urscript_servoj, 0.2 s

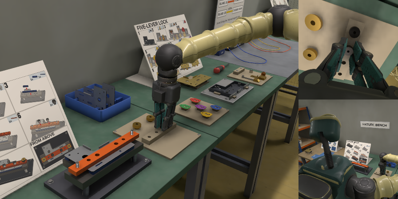R joints 89 48 79 114 85 80 -19, 665 -165 45, 0 1 -100, -100 7 0, 17. Torso joints 629. Camera 186 718 594, 47 -77 -42, -84 -54 5
servoj([1.5565, 0.8399, 1.3823, 1.9924, 1.4839, 1.3883, -0.3399])
rq_move(217)
set_torso([0.629])

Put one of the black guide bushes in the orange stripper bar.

servoj([1.5600, 0.8408, 1.3836, 1.9935, 1.4879, 1.3903, -0.3406])
rq_move(255)
